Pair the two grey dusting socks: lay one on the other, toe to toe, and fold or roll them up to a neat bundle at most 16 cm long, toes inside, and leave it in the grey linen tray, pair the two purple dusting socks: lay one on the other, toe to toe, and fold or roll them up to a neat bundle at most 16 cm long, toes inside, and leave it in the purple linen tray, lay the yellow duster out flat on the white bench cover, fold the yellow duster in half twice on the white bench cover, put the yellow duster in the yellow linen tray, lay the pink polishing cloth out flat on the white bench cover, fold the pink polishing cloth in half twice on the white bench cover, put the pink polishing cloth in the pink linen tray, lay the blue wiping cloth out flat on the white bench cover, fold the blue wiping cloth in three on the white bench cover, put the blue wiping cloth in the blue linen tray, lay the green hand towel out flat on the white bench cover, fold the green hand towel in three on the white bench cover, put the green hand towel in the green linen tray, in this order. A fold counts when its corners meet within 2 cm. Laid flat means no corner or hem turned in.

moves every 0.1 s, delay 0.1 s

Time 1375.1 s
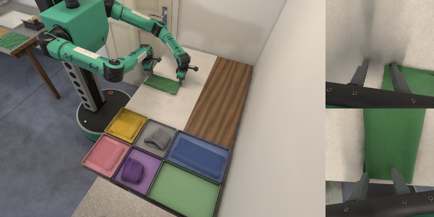C551 R482746525513599496481498402046e439665446 L539753515504599509458510410046e496693593

R498496493491488495504 L499501501
R498495492490487495500
R498495491490487495500
R498495492490487495497e503484505
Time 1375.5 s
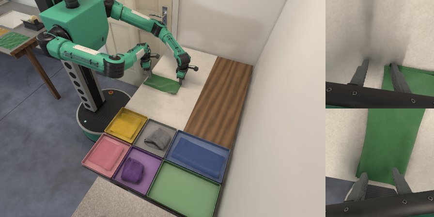C551 R481744522522597486499485401050e440660447 L539753515504600509458510410046e496693594

R498496492490486495500
R498495492490486495500
R498495491490486495500 L499500501
R498495491490486495500 L499496501
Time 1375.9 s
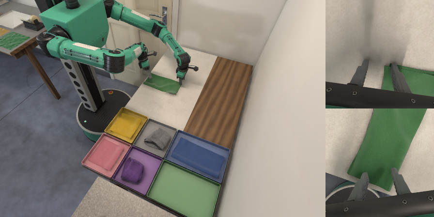C551 R481743518534591477519469407047e442653450 L539753515504600509458510410046e496694594

R498495492490486495500 L499491501
R497495492489486494500 L496483500498500501500
R496495492489486494504e502486507 L492478500496501501500
R497496493490486495500e501486505 L490482502497504499500
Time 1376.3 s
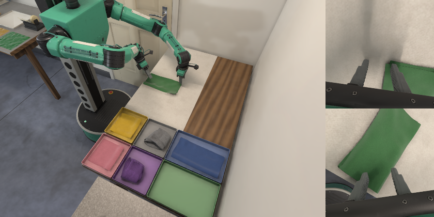C551 R481741515545585472532455417048e442649451 L539749515503600507457508410046e497693595

R498497493490486495497e501488505 L489490503499508496504
R498498492490486495500 L488496503501511494500
R498496492490487495500 L488496503502512493500
R497498493491487495500 L485497504502512492500
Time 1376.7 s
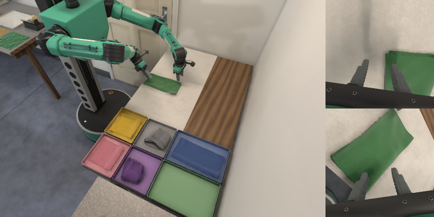C551 R480740512557577471544441432048e443643453 L535745517510599505447510416046e497692601

R498498493491487495500 L485496505502512492505
R498499493491488496500 L485495505502513492500
R499500494492489496504 L484495504502514492497
R499501495492489496500e500503499 L483496504502514491500
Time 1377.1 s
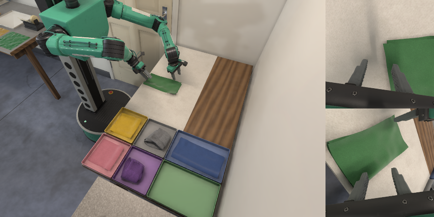C551 R480740509567569472551431449048e443640455 L529744519523597505434519427049e497691606

R499501495492489495500e499511493 L483496504503515491500
R499502496493490496497e497517488 L483496504503515491500
R498503497494491497500e497519486 L483496504502515491500e501495511
R499502498494492497500e496519486 L482497506502516491500
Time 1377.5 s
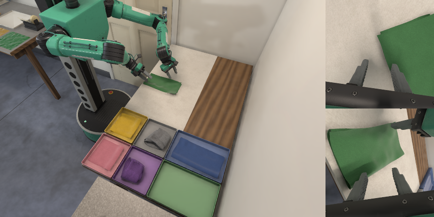C551 R480741508574562476554423465049e442643453 L522743520536593502423531444048e497690611

R499501498495493497500e496517488 L483495505502515491500
R499501499497496498500e497512491 L488498504502509494500
R499499499499498499500
hold
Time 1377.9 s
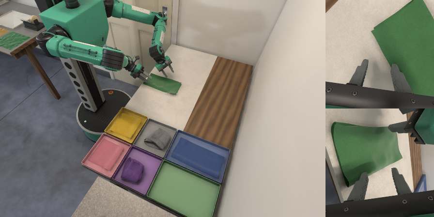C551 R480742507578559479554419475049e441650448 L517741522546589497419541458048e497688616

hold
hold
L499499499e495512499
Le490524499
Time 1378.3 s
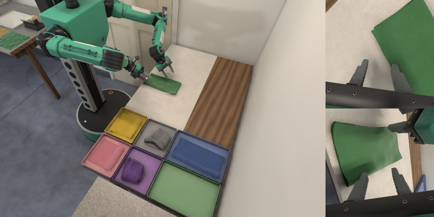C551 R480742507578559479554419475049e441650448 L517741522546589497419541458048e497688616

R499500500 Le487530499
Le487530498
Le486530497
Le488523497
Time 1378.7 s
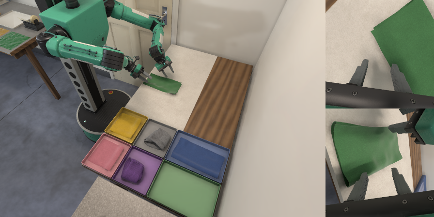C551 R480742507578559479554419475049e441650448 L517742522545589497419540458048e491702616

hold
L499499500
hold
hold
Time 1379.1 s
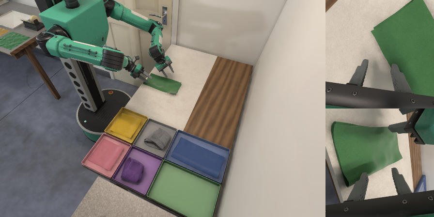C551 R480742507578559479554419475049e441650448 L517742522546589497419540458048e489705616

hold
Le503495500
Le510482501
Le515471502
Le516466501
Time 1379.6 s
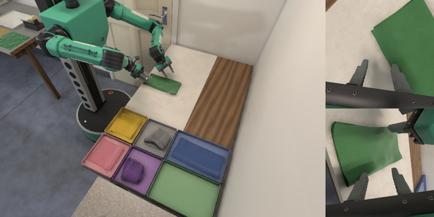C551 R480742507578559479553419475049e441650448 L517742522546589497419541458048e492698616

Le516465499
Le514465498
Le513465496
Le511465495
